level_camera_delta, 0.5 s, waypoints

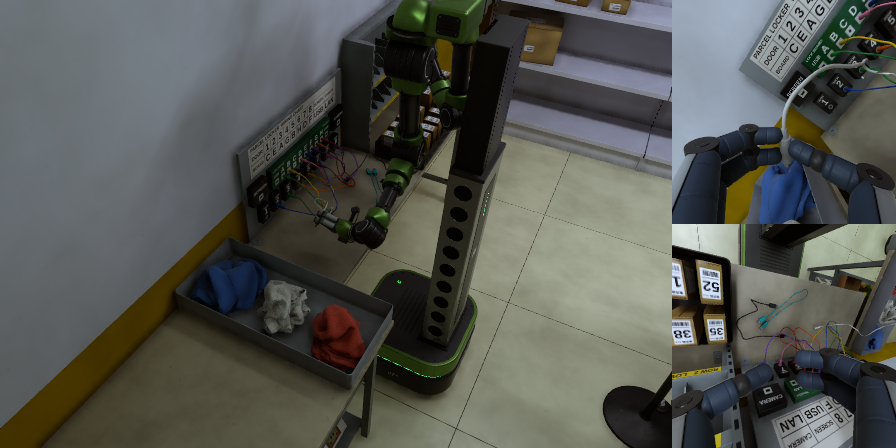R 281 1123 2046, -31 88 -35, -21 -43 -88, 22, tips 0 -20 130, 12 18 131, -12 19 130. L -51 1237 1403, -84 6 54, 32 85 41, 5, tips 0 13 128, 12 -10 130, -12 -8 131. Base. Camera 1490, 1 67 74, 100 -1 0

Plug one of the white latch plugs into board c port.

R500500500500500500499t500500500i500500500m500500500 L506430518475531577495t500494497i500505497m500507496 B500500500
